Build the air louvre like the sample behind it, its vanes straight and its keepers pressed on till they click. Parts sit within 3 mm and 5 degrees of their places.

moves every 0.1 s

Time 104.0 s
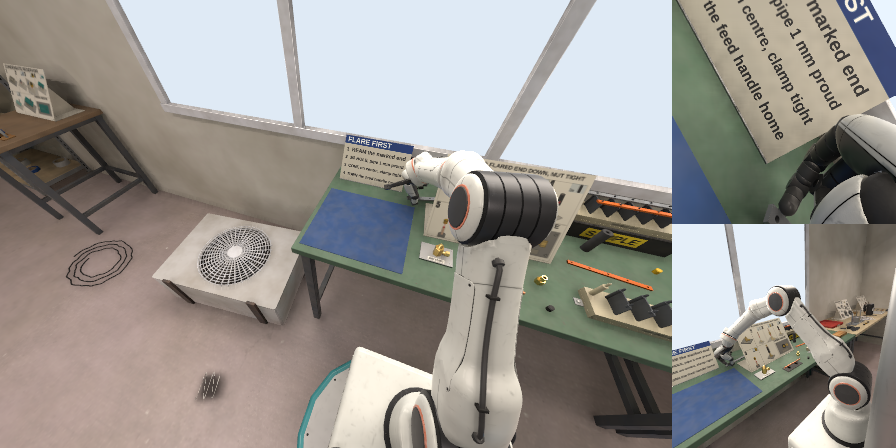C548 R584661429531595503503496600003t524548655i526582657m509564589r485561580l469559573e556553302 E520548

R485496497500499501500
R484497498
R484499500
R483499502499501500500
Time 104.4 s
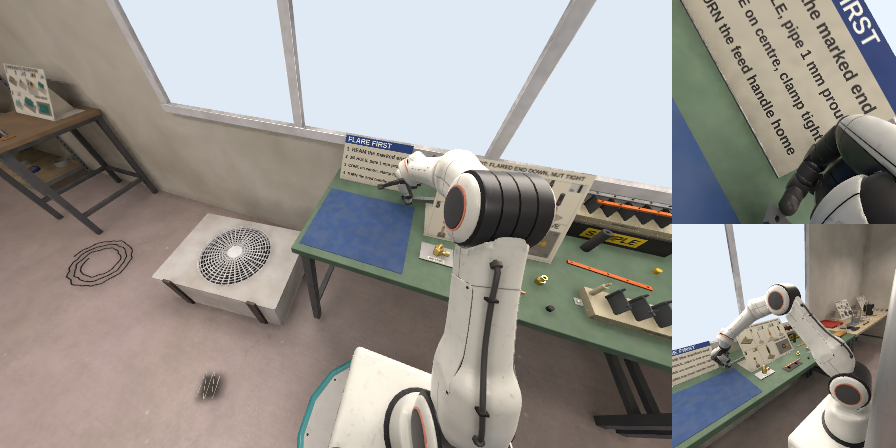C548 R578660429530595504502495600003t524548655i526582657m509564589r485561580l469559573e553552301 E520548

R483498503499502501500
R483498504500502501500
R485498504
R486498504501502500500
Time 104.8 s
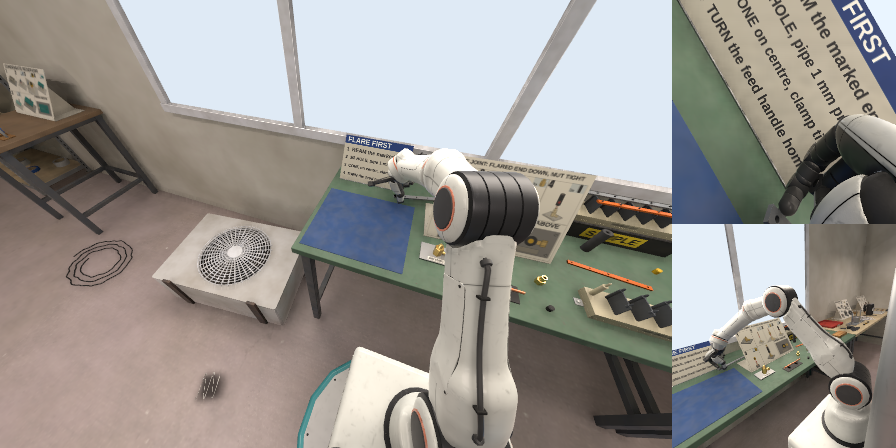C548 R571660431530595502505496600003t524548655i526582657m509564589r485561580l469559573e550553303 E520548

R491499502
R497499500
hold
hold
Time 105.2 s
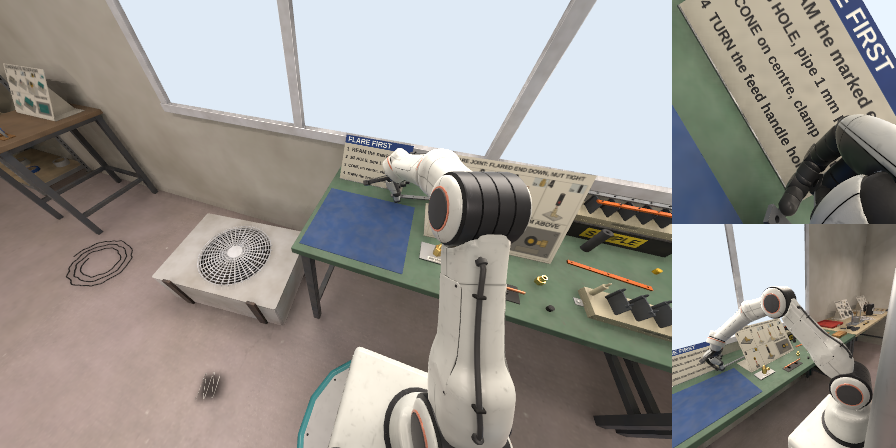C548 R568660432530595502506496600003t524548655i526582657m509564589r485561580l469559573e549554303 E520548

R493498503500501500500
R484498506500502500500
R479499507500502500500
R480499507500502500500
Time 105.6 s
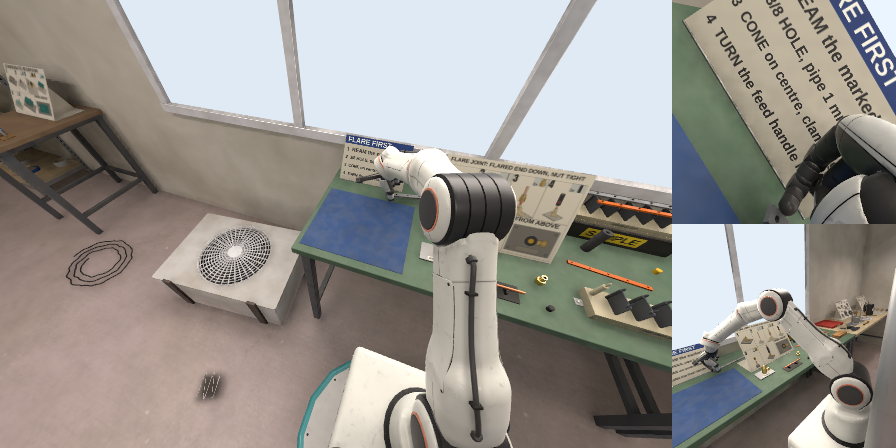C548 R561660435530595501509496600003t524548655i526582657m509564589r485561580l469559573e547555305 E520548

R480498507500502500500t501506497i501494497
R478498506500502500500t501505498i501495498l500500499
R476498504
R474498503
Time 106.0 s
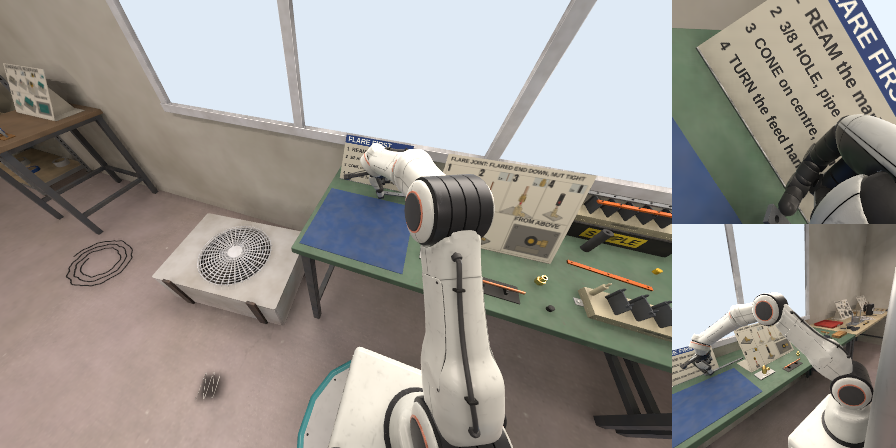C548 R551660438530595500511496599003t525548655i526581657m509564589r485561579l468559572e542558308 E520548

R473498501
R472497499501499501500t500506497i500495497
R472498497501498501500t500505498
R474498495500497500500
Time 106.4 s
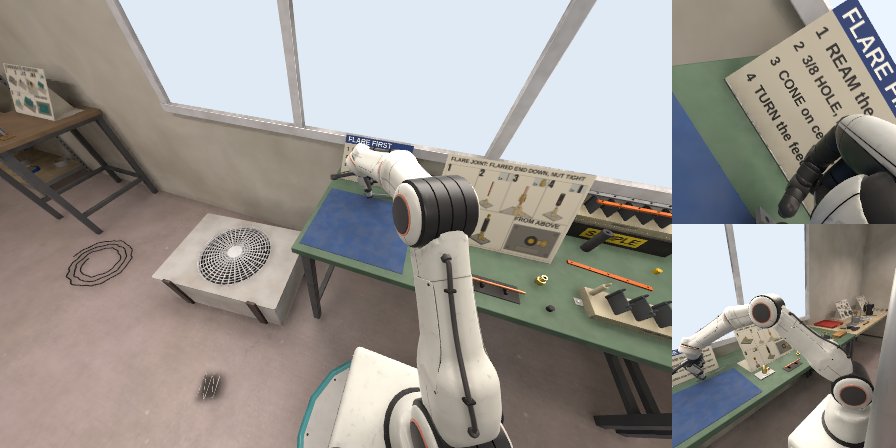C548 R539659438529596502509496599000t525552653i526578655m509564589r485561579l468559572e538559308 E520548

R474498494500497501500t500504499i500496499
R474498492500497501500t500503499i500497499l501500500
R473498490500496501500t500499502i500501502m499498517r501496514l502496513
R474499490500495500500t500502502i500498502
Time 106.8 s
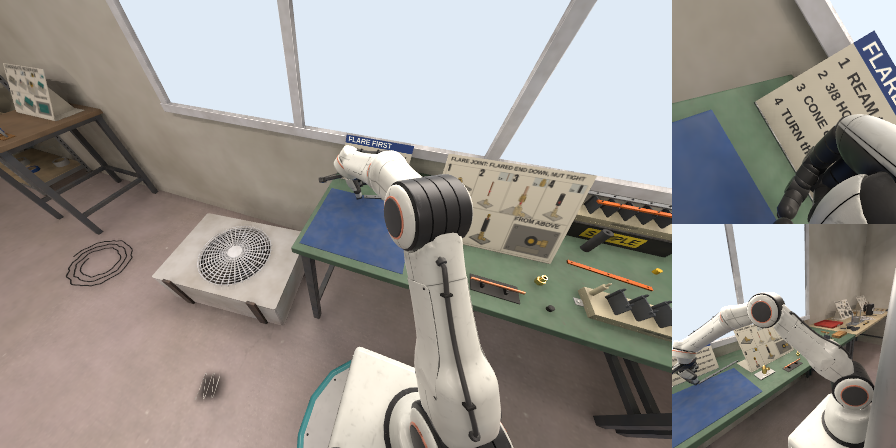C548 R527659435529596503504496600000t525554654i527577656m509561599r486558588l470555580e534558306 E520548

R475499489500495500500t500503502i500498502
R475499488500496501500t500505500m500501503
R475497488500496501500t500501499
R476498487499495501500t500504497i501494497m500500498r500500499l500501498
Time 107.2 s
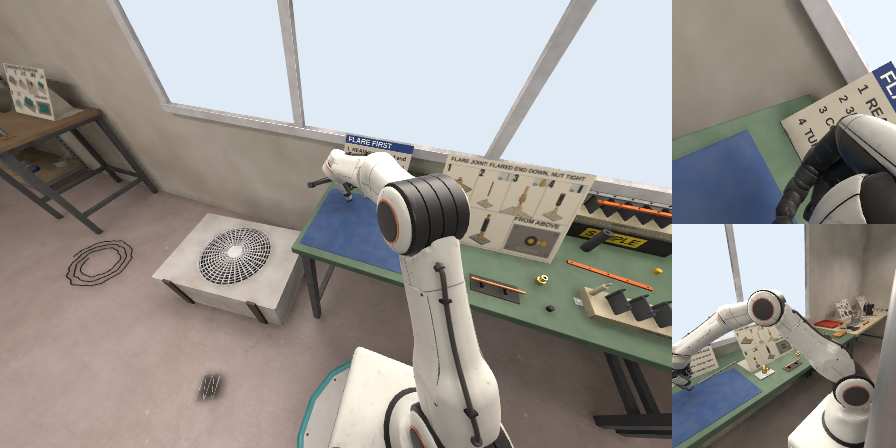C548 R516659430528596505497496600000t525557654i527575657m509562605r486557593l470555585e531555303 E520548

R476499487499495500500t501508496i502491495m500499495r500500496l501500496
R477499486500496500500t501510495i502490494l501501496
R477501487500496499500m500500495r500500496l501501496
R480504488500496498500m500500495r499500496l501501496
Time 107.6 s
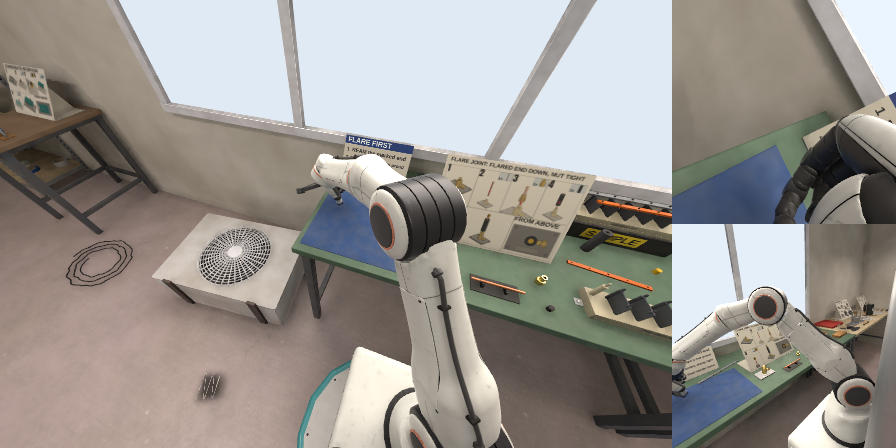C548 R506659425529595507490496599000t524558653i527573656m509561599r486557588l471556579e528554300 E520548

R485509491500497496500m500500496r499500496
R491512494501499495500m500500496r500501496l500501497
R495514496501499494500m500500496r500501496l500501497
R498512498500500494500m500500496r500501496l500501497
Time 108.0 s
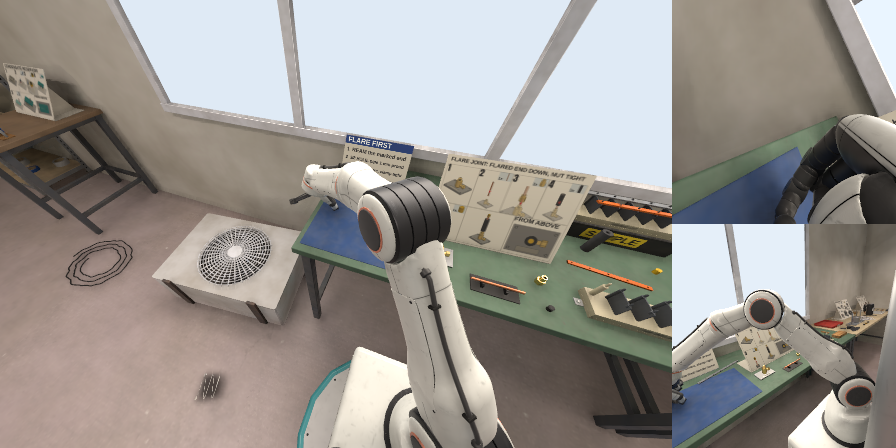C548 R503665423537593508488496599000t524558653i527573656m509561593r486558583l470558575e524555301 E520548

R499506499500500497500m500501496l500501497
Rr499502498l500501498
Rm500502498r499502498l500501499
Rl500501499
R501498499t501508497i501491496r500501499
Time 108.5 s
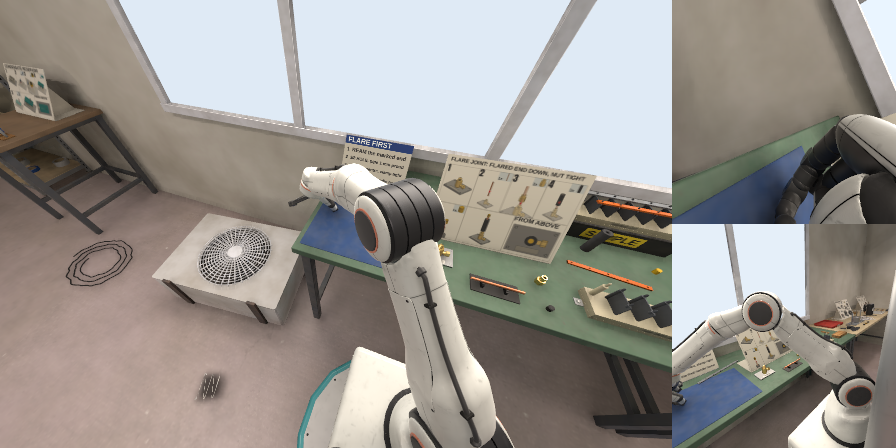C548 R502666423538592508488496599000t524558653i527573656m509563589r486560580l469559572e523557302 E520548

R501488499t500501505i499500504m500500503r500500502l501499502
R503478499500500501500t499481517i496521515m500500506r500499505l502497507
R509474501497501505500t498465519i496532516m500497511r500498511l501497508
R517480502494503509500t498469513i497528510m500499512r500499506
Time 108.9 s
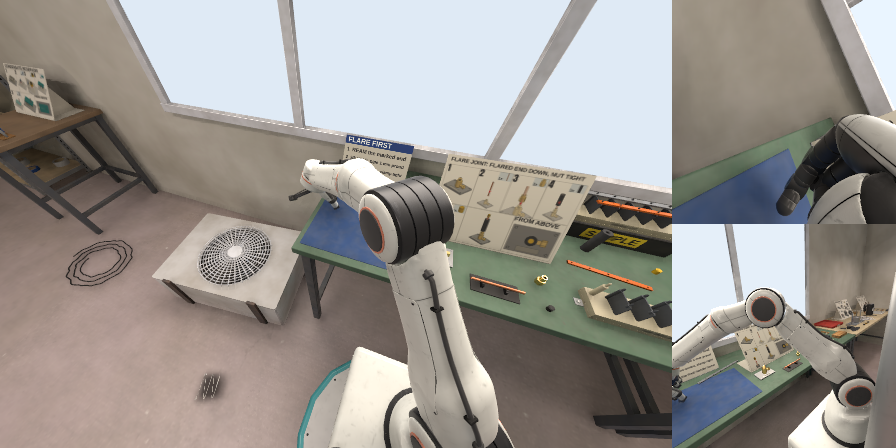C548 R504659424536593507488497599018t523539670i523594671m509562596r486558586l470556579e525554300 E520548

R522483504492503513500i498518505r500500503
R523486504492503514500t499493502m500501505r500500503l500500502
R524487504492504515500t500497501m500500502l500500502
R524489504492504515500t500500499r500500503l500500503
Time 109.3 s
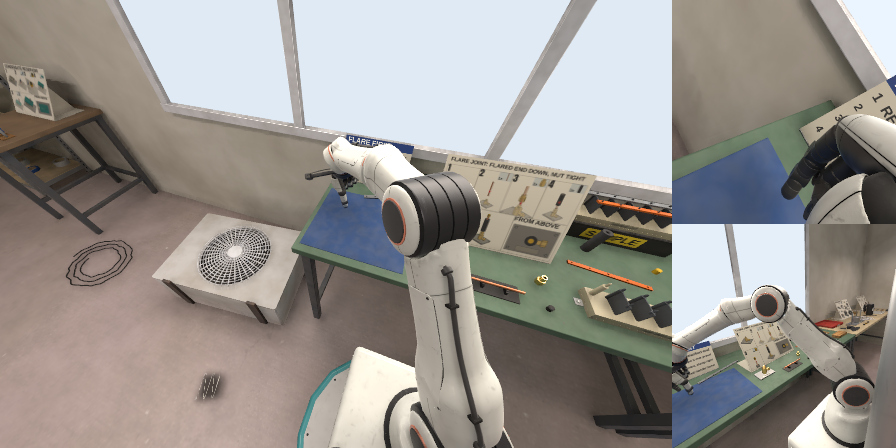C548 R511654425520598496492506600044t521521676i521612676m509562605r486558591l469556582e533553301 E520548

R525491504492503515500t500500499r500499502
R525491504491503515500t500499500
R524492504492504514500l501499501
R522493503492504513500
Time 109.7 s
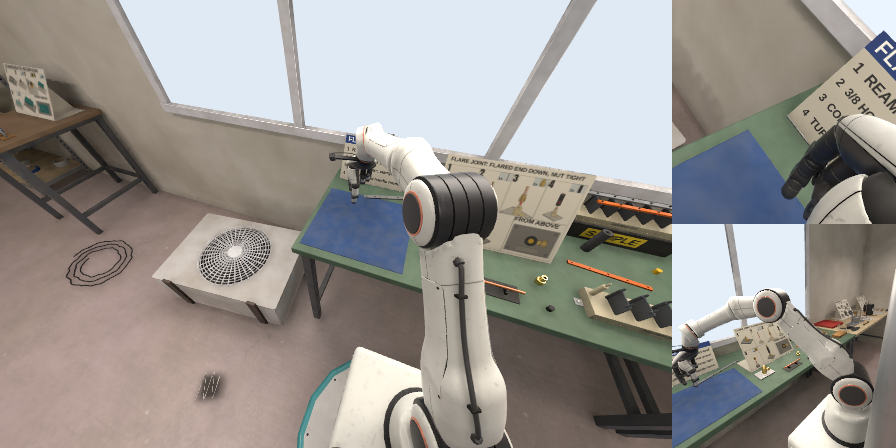C548 R521650426496598482495518598045t522520675i521612676m509562606r486557594l469556584e541556305 E520548

R518495502494503511500
R513498501496502508500
R507499500498501504500
hold
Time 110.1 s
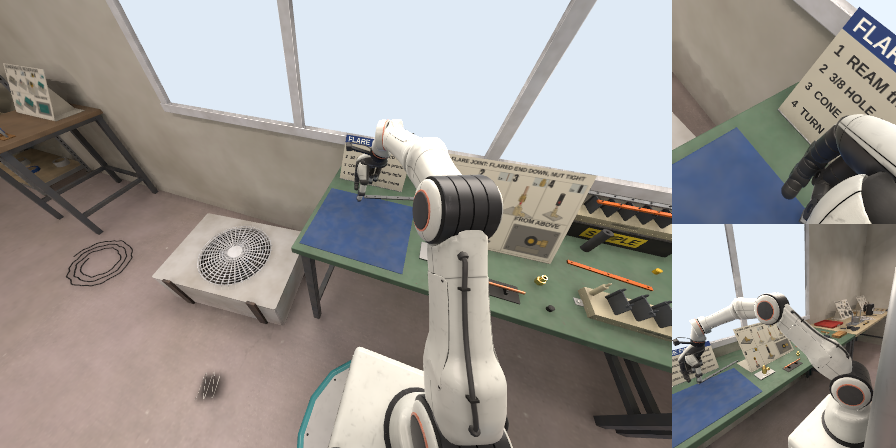C548 R526649427483596476496524597045t522520675i521612676m509562606r486557594l470555585e546559308 E520548

hold
R510501498
R521505498
R526507498
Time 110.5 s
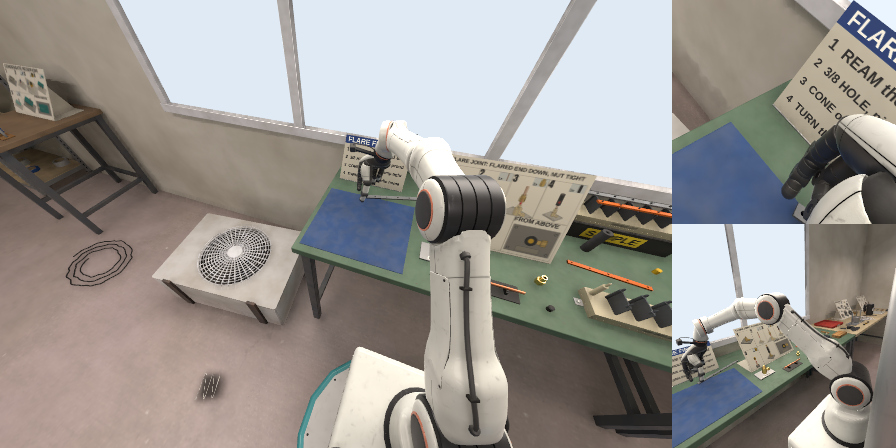C548 R530650427484596476496524597045t522520675i521612676m509562606r486557594l470555585e548559308 E520548

R524508498
R519509498
R513510498
R507511498
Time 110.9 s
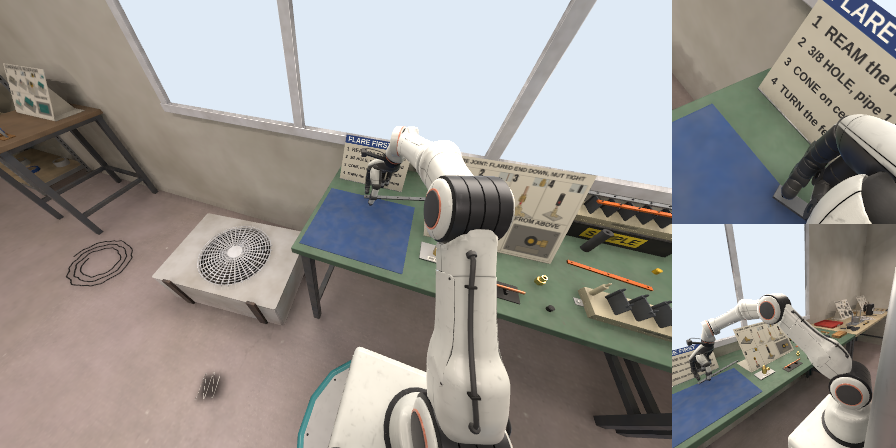C548 R538655426483596476496524597045t522520675i521612676m509562606r486557594l470555585e551559309 E520548

R502510499
R500506499
hold
hold
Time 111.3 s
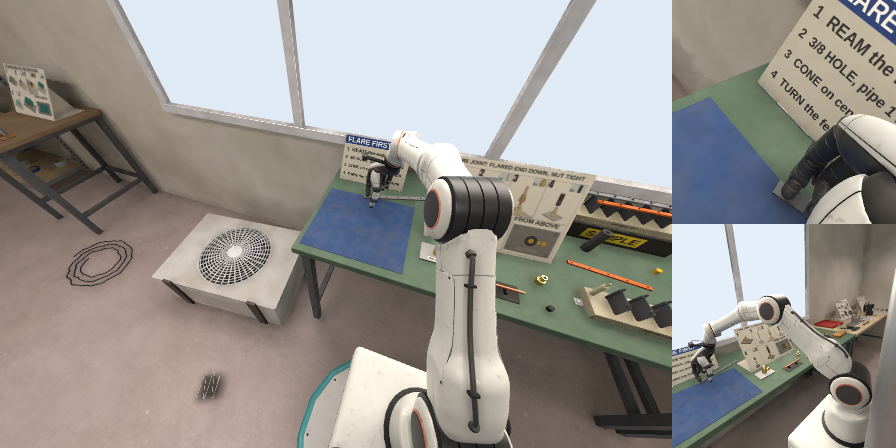C548 R538657426483596476496523597045t522520675i521611676m509562606r486557594l470555585e551560310 E520548

R496501498
R492501498
R488500498
R486500498i501502500
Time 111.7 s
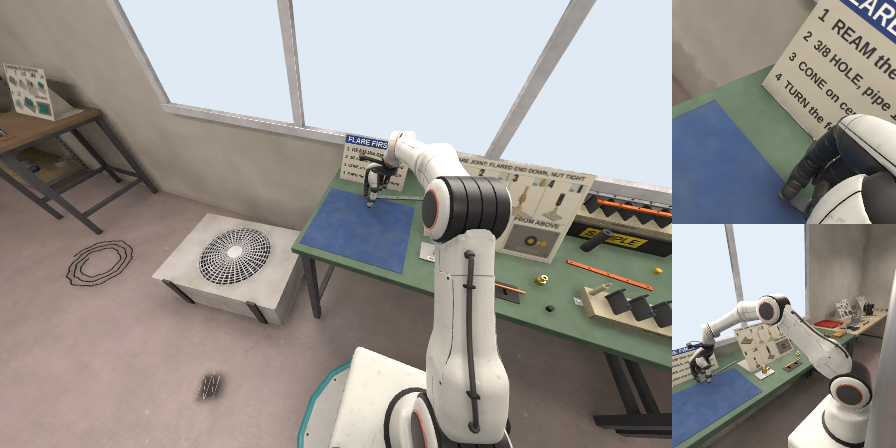C548 R536657426484596476496523597045t522520675i521611676m509562606r486557594l470555585e550560310 E520548

R484500497i501502501
R482500495
R480500493
R480498491i500499499
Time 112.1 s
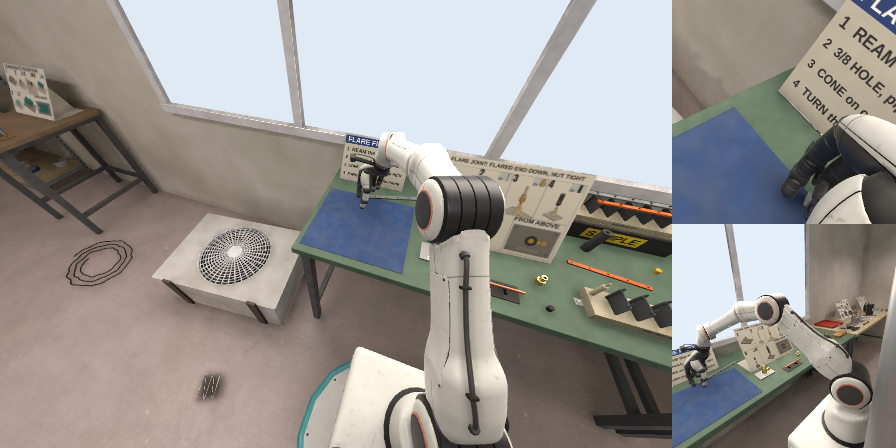C548 R528658425484596476496524597046t522520675i522613677m509562606r486557594l470555585e547559309 E520548

R479498489
R479498488
R479499487
R479498487t499501500
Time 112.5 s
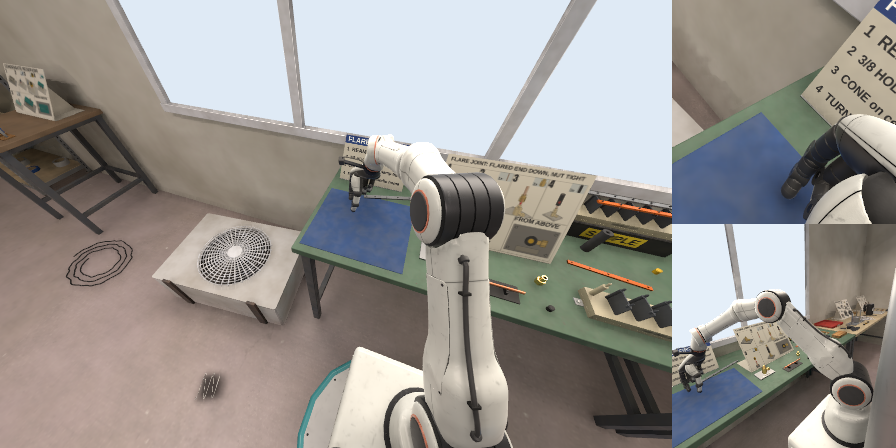C548 R519658420484596476496524597045t522520675i522612676m509562606r486557594l470555585e543556305 E520548

R479499487
R479499487
R479499487t501500500
R480499488
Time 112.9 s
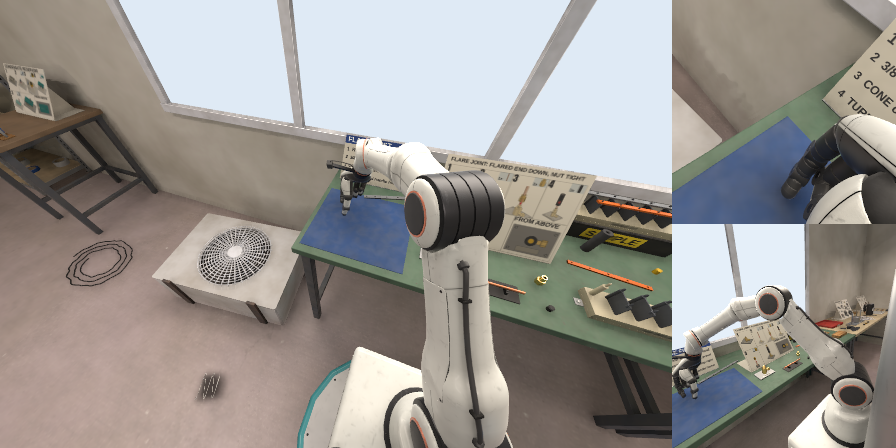C548 R509658415484596476496524597045t521521675i522612676m509562606r486557594l470555585e540553302 E520548

R482499489
R486498491
R490499493
R492498494
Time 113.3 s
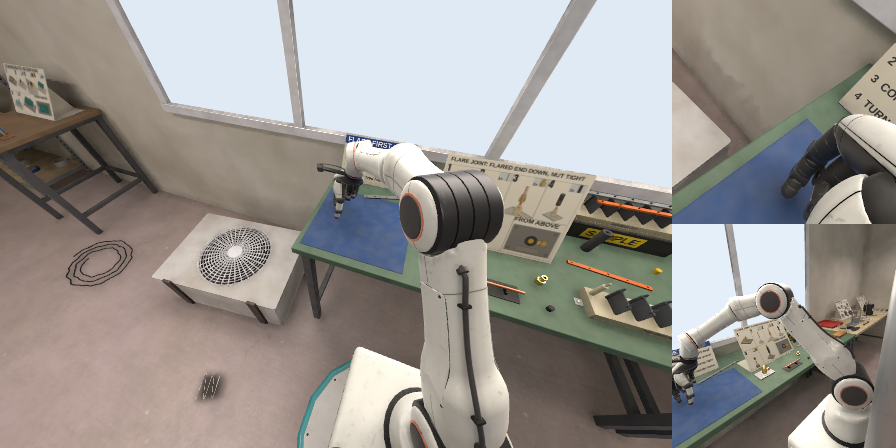C548 R503658412484596476496524597045t522521675i522612676m509562606r486557594l470555585e537551300 E520548

R494495496
R496491497
R498485498
R500482498
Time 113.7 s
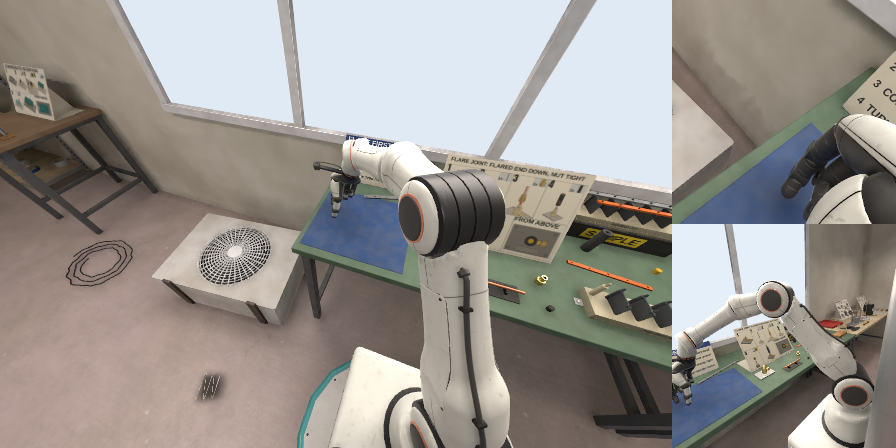C548 R501656411484596476496524597045t522521675i522612676m509562606r486557594l470555585e537550298 E520548

R500487499
R500495499
hold
hold
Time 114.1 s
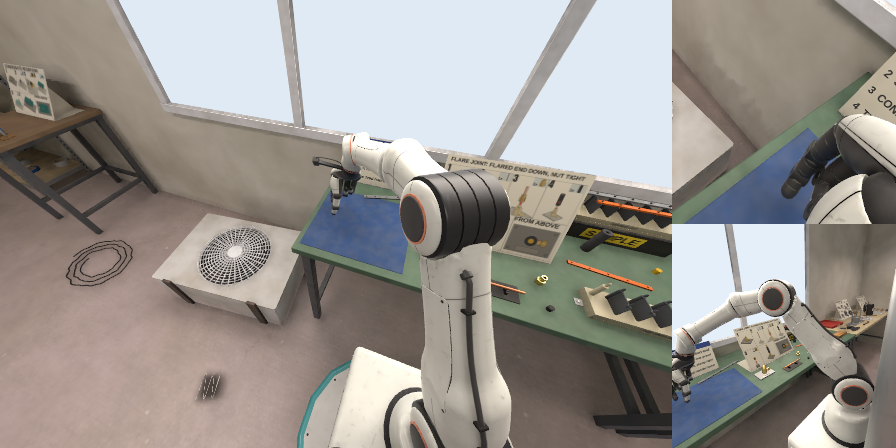C548 R501652411484596476496524597045t522521675i522612676m509562606r486557594l470555585e537549297 E520548

R512501506502501499500t500501499i499497495
R524503513505502498500t500505493i500491485
R533505519507502498500t501510484i502489482
R536506521507502497500t501508483i502490488
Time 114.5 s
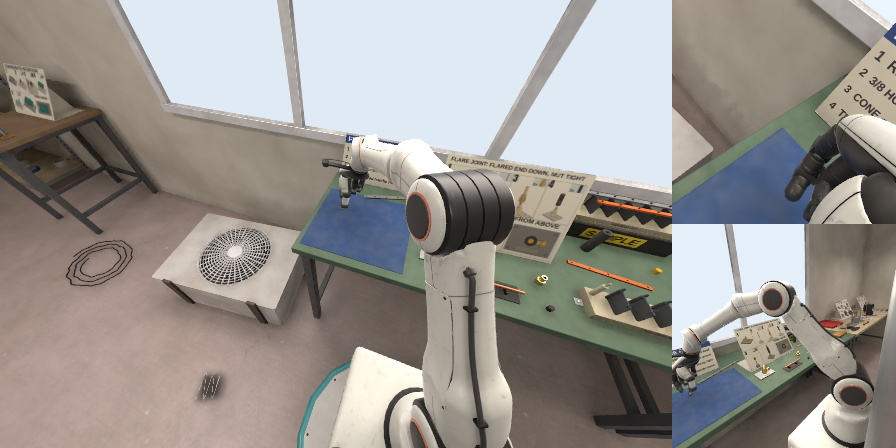C548 R511654417486598483498517599030t523530663i523600658m509562606r486557594l470555585e539550299 E520548

R538507523508503497500t501504488i502491496
R537507523508503497500t501507494
R536506521508503496500t499499501i500499499
R534506521508503496500t500502499i500497498m500500498r500500499l500501499
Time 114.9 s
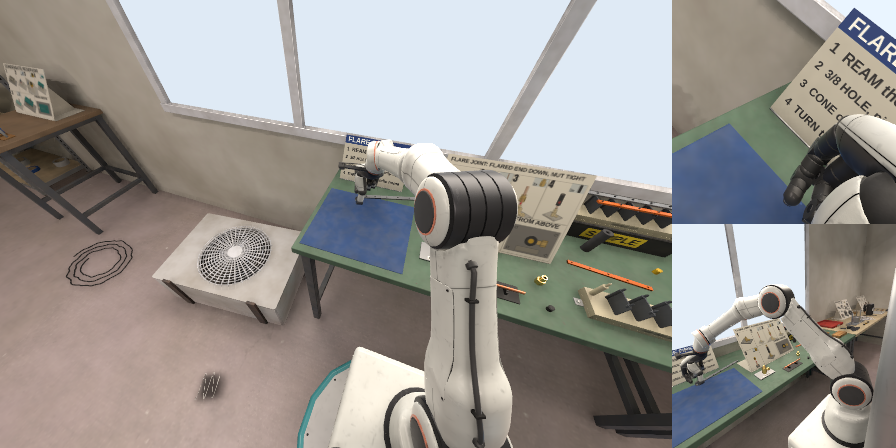C548 R527657428490599494503507600023t523533656i524594656m509562606r486557594l470555585e543553302 E520548

R533506519508503496500t500498499i500498500m499500500r500501500l500501500
R531506518508502497500t501505499
R526505515507502497500t501507500m500500501r500500501
R520505511505502498500
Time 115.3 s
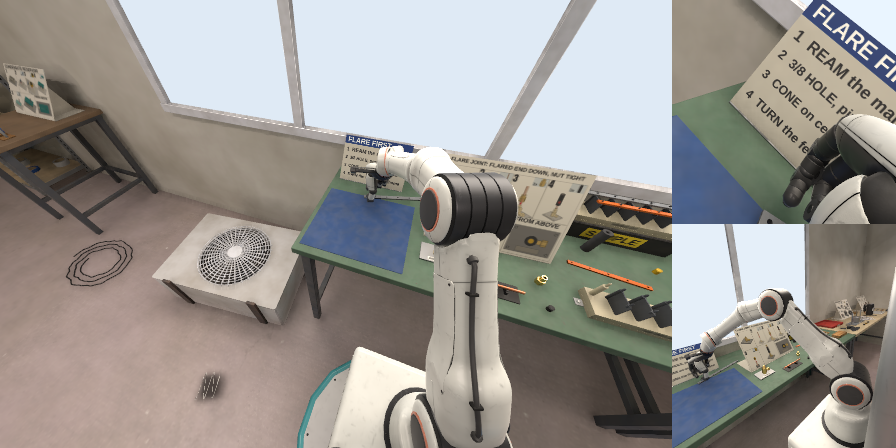C548 R539660436494600503506497600016t524539655i524592657m509561605r486557594l470556585e547555305 E520548

R511502506t500502499i500497499r500500499
Rt500504498i501493498m500500496r500500496l501500497
Rt500499500i500499500m500501500r499500500l501499500
Rt500500501i499503501m500500502r500500501
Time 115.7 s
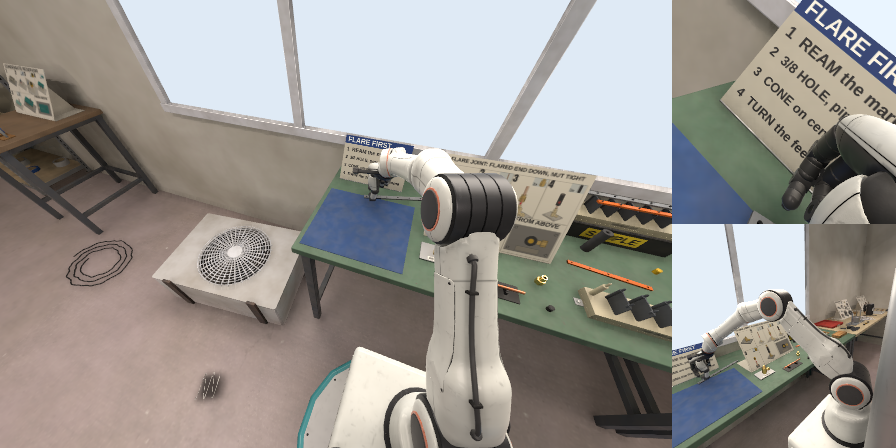C548 R541661437495600504507496600013t524541654i525589656m509562604r486557593l470555584e548556306 E520548

R500499499t500497501i499506501r500500502
R499503498m500500501
R498507498
R498510498
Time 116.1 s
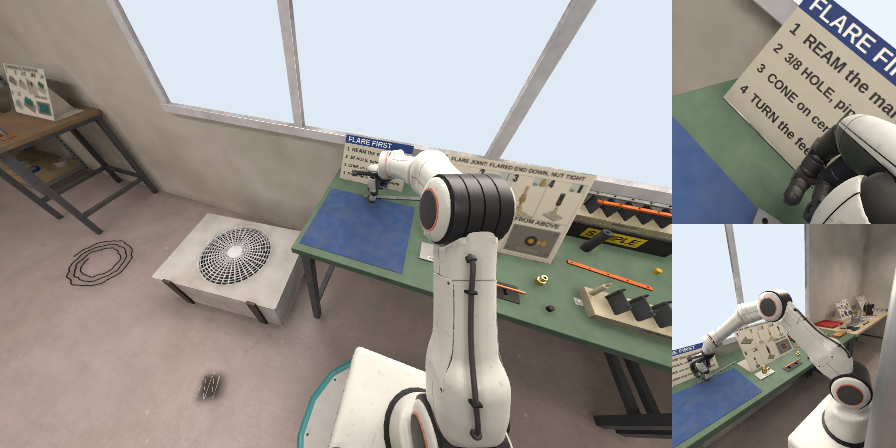C548 R540663437495600505507496600017t524539655i524594657m509562606r486557594l470555585e547556306 E520548

R499509498
R500509498
R500507499
R500504499
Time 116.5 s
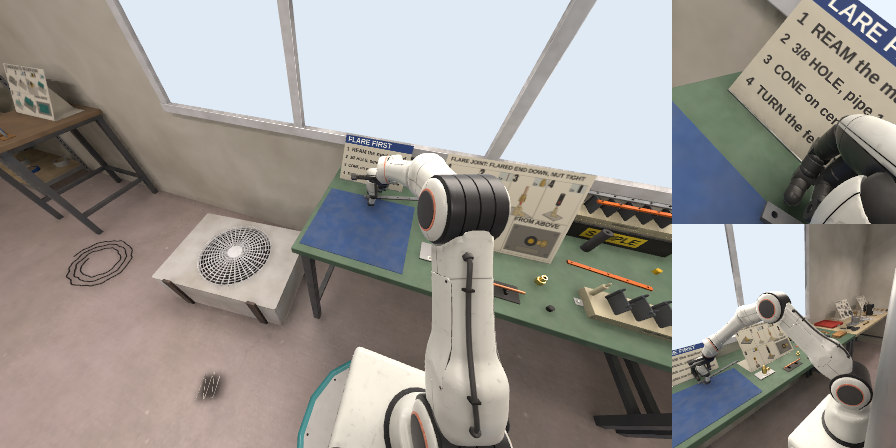C548 R540667437495600505507496600017t524539654i524594657m509562606r486557594l470555585e547558307 E520548

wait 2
Rt501507500i501495500
hold
Rt500505500i500495500
Ri500495500
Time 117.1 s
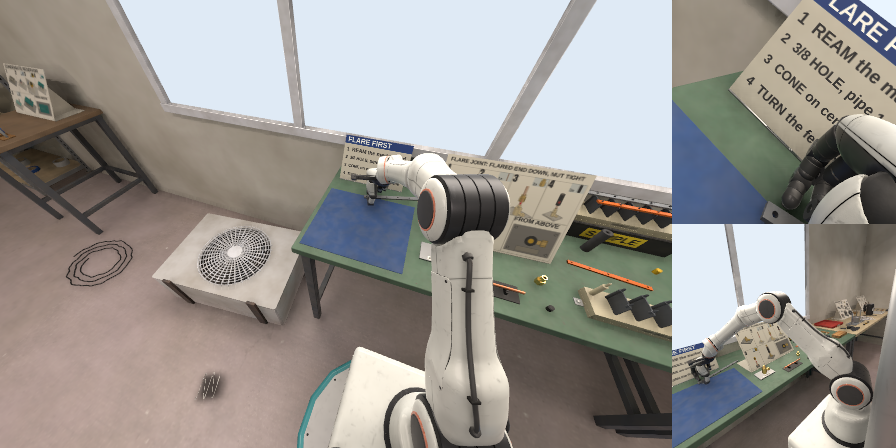C548 R540667437495600504507496600009t525545654i525589657m509562606r486557594l470555585e547558308 E520548

Ri501495500
R501500499t500501500i501494499
Rt500503500i501494499
Rt500504500i500495500
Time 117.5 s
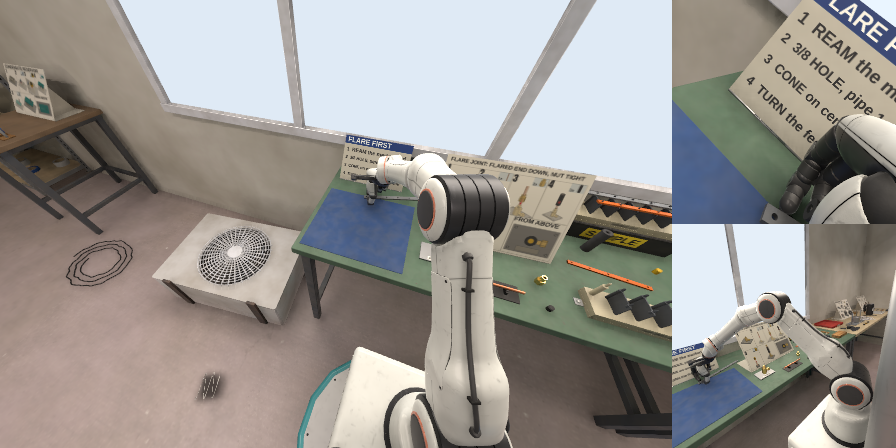C548 R540667437495600504507496600005t524546654i526583656m509562605r486557594l470555585e547558308 E520548

Rt500504500i500496500
Rt500501500i500499500
Rt500502499i500497498m500500498r500500498l500501498
Rm500500496r500500496l500501497
Rt500504499i501496498m500500495r500500496l501500496
Rm500500495r500501496l501501496
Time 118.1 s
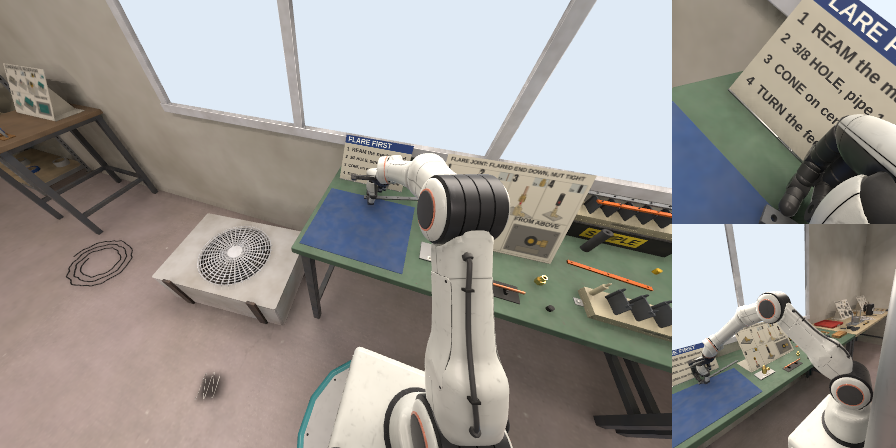C548 R540667437495600505507496600003t524547654i526581656m509562601r486557590l470556581e547558308 E520548

Rm500500496r500501497l500501497
Rr500501497
hold
hold
R500499499
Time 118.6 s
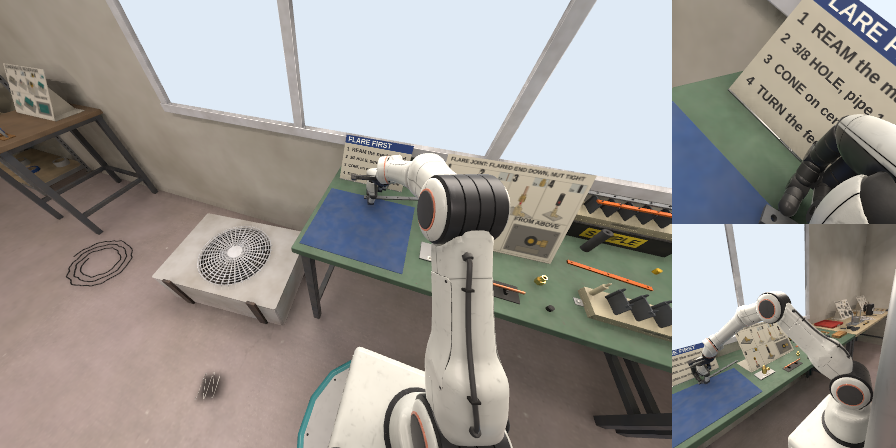C548 R540667437495600505507496600003t524547654i526581656m509562598r486558586l470557578e547558308 E520548

R499497499
R496496499
R491497499
R486498498t501505498i501495498m500501499r499501499l501500499
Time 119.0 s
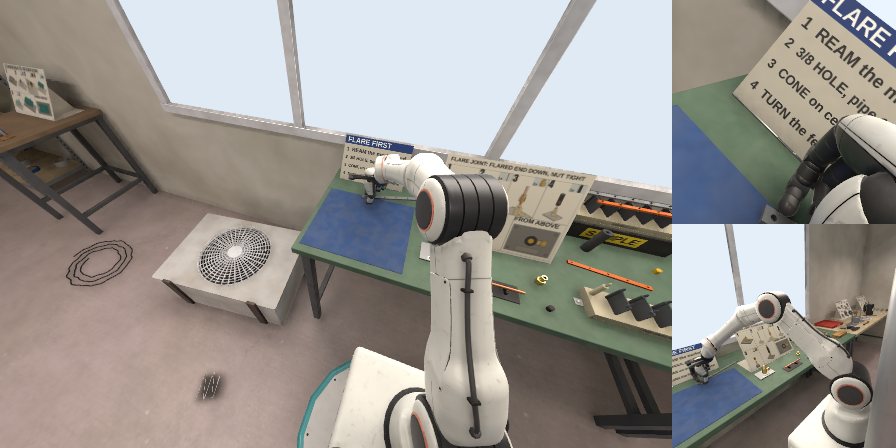C548 R537666437495600505507496600002t524548654i526581656m509562598r486558586l470557578e546557307 E520548

R483498498500499500500m500501497r499501498l500501498
R481498497
R480499496500498500500t501506498i501493497m500500497r500501497l500501498
R479499494500498500500t500507498m500500497l501501497
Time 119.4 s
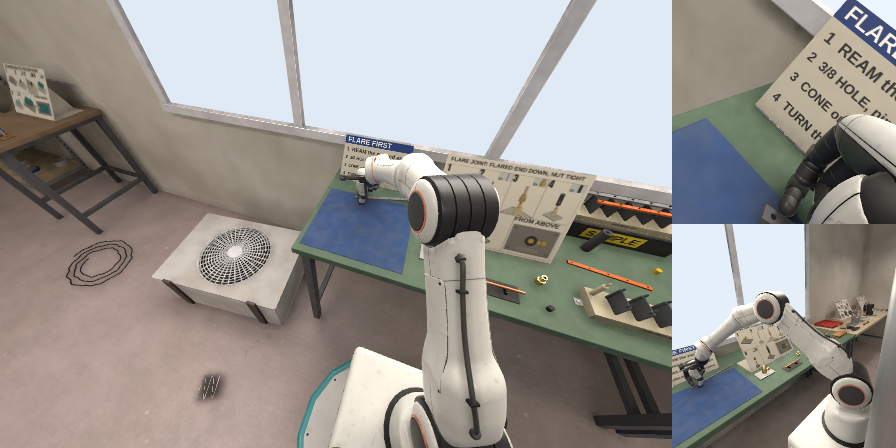C548 R529666436495600504504496600002t525548654i526580657m509563594r486559583l469558576e543557307 E520548

R481499492500498500500i501492496m500501497r500501497
R480499491500497500500
R481499490500497500500i501491495m500501497r500502498l500500498
R481499489500497500500
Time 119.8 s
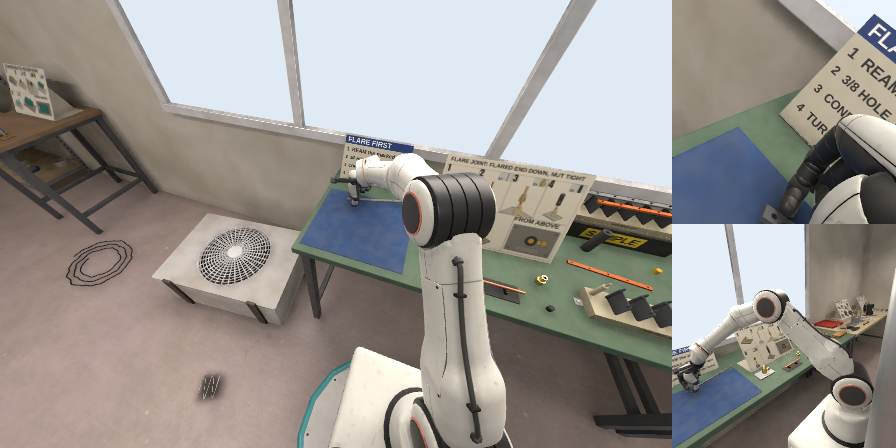C548 R520666432495600504501496600001t525549654i526580657m509564590r486561581l469559573e540556305 E520548

R481499489500496500500
R482499489500496501500
R482499488500496501500
R482500488500497500500
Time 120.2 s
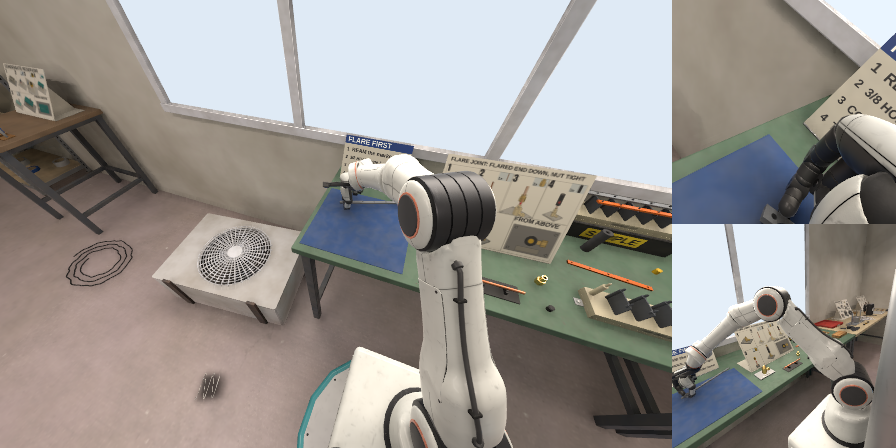C548 R512666428495600504495495600001t525549654i526580657m509564589r486561580l469559572e538554303 E520548

R483500489500497500500
R484500489499497500500
R486501490499498500500
R490501493500498501500
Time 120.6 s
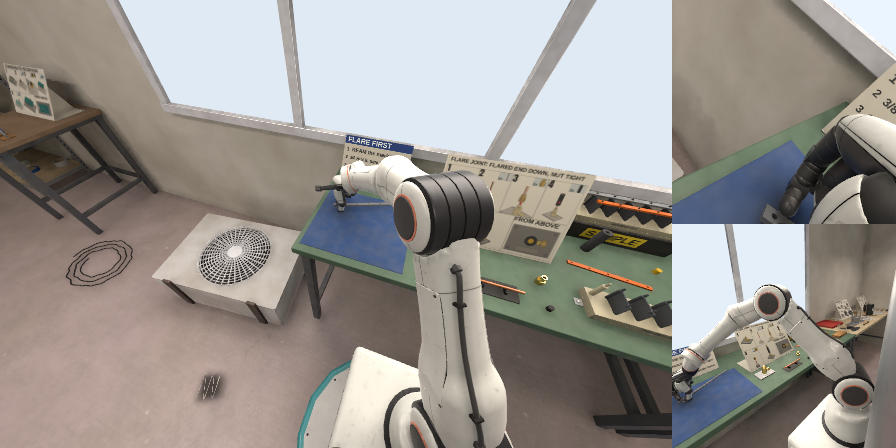C548 R505666424495600504491496600001t525549654i526580657m509564589r486561580l469559572e536552301 E520548

R495501496
hold
R500501498
hold
Rt500503499i501495498
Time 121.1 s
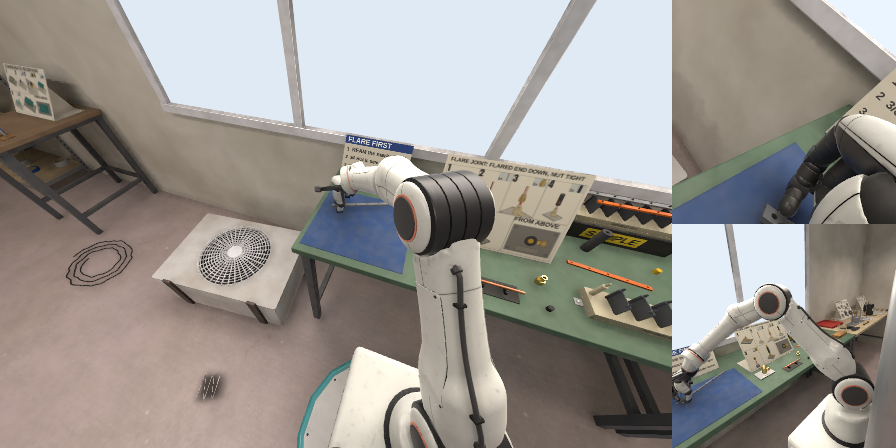C548 R505666424494600504490495599001t525549654i526580657m509564589r486561580l469559572e536552300 E520548

Rt500499500i500499500
Ri500501500
Rt500498500i500502500
Rt500498500i500503500
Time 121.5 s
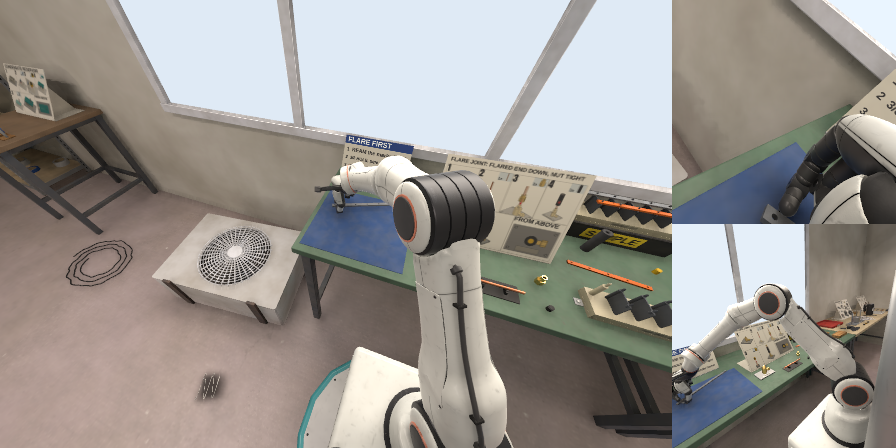C548 R505666423494600504490495599004t525548654i526582657m509564589r486561580l469559572e536552300 E520548

Rt500497500i499503500
Rt500492500i499510499m500499506r500499502l500500503
Ri499510499m500499508r500495505l500498504
Rt500497501m500500508r500497509l501497508
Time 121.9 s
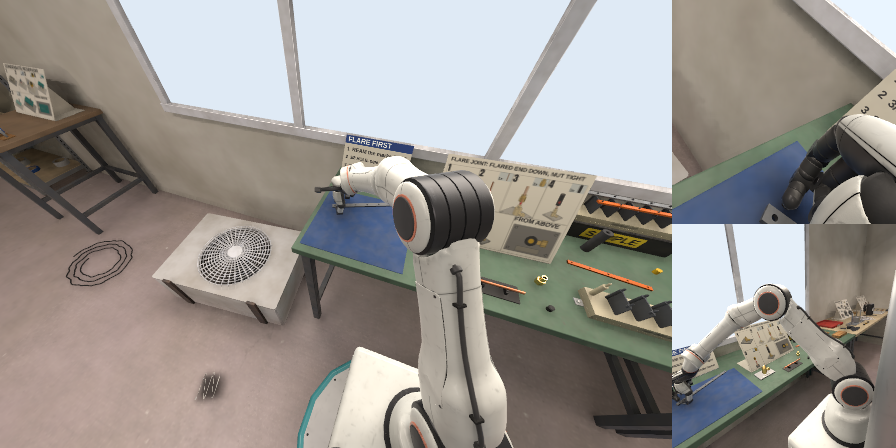C548 R505666423494600504490496599013t524542654i525589657m509563593r486560582l469559574e536552301 E520548

Rm499500508r500500506l501498507
Rt500501500m499499507r500499504l501500504
Rm500499505r500500503l501500502
R504495500499501500500i500499500r500500503l501500502
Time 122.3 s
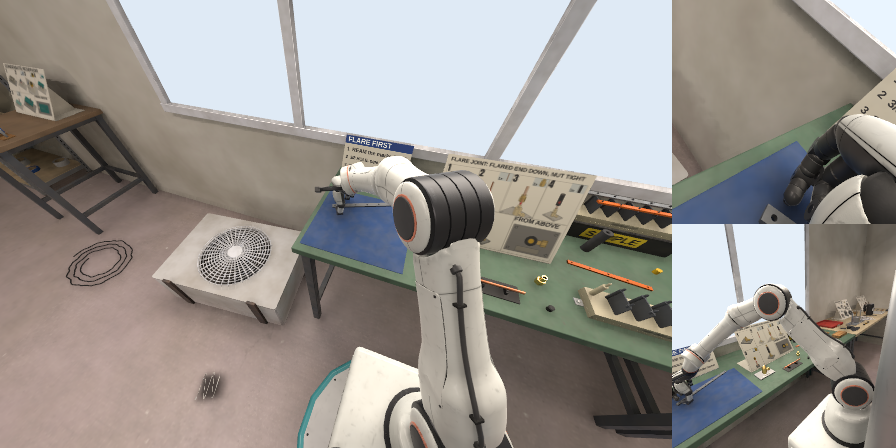C548 R505666423494600504490496599016t524540654i524594656m509562604r486557590l470556582e536552301 E520548

R509487501497501501500m500500502r500500503l500500502
R518483502494502504500l500500502
R530488503492503508500
R538494504491502512500
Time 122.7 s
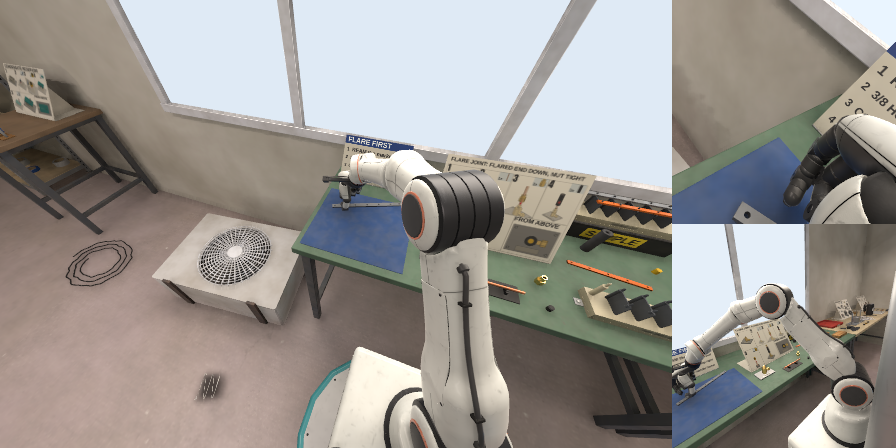C548 R510662424490600498493502600015t524541654i524593656m509562605r486557593l470556584e540552301 E520548

R541495505493501514500
R539494504497500516500
R538495502500500517500
R535496501504500516500
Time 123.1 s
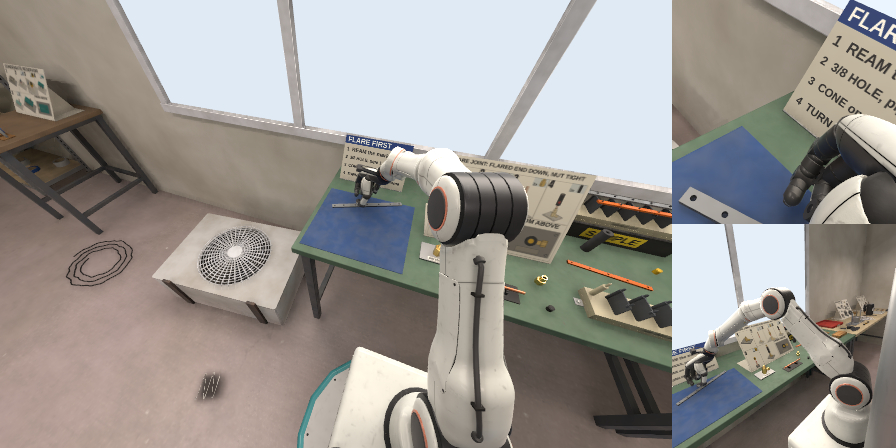C548 R527660425467594490493508599015t524541654i524593656m509562605r486557593l470556585e551555305 E520548

R533496501507501514500
R527498500507501512500
R519501500505501509500
R511501499503501505500
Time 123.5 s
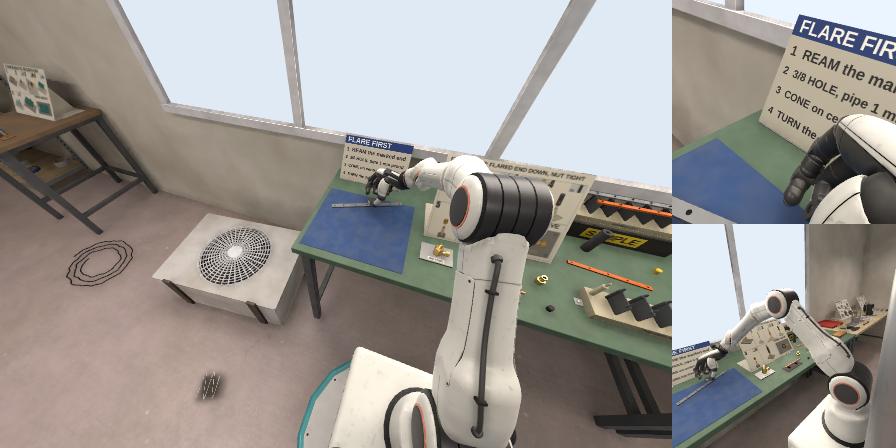C548 R536658427453588498493498600015t524541654i524593656m509562605r486557593l470556585e559556305 E520548

R505501498502500502500
R502499499501500501500
hold
R500499499
